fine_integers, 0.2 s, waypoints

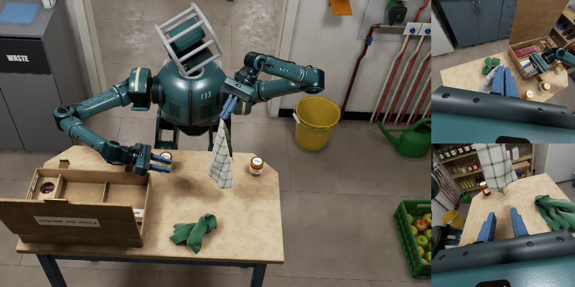R 436 -65 175, -3 93 -37, 100 3 0, 30. L 398 132 412, 67 -46 -57, -57 -82 0, 2. Base. Camera 1549 97 1586, -66 1 -75, -3 100 3
43605,-6472,17461,-14554,-15021,-9828,2993,39799,13166,41214,24503,-7639,12771,172,0,0,0

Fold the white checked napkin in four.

44054,-5891,17552,-14102,-15250,-9648,2993,39649,13037,41315,23636,-8986,12320,51,2,2,0
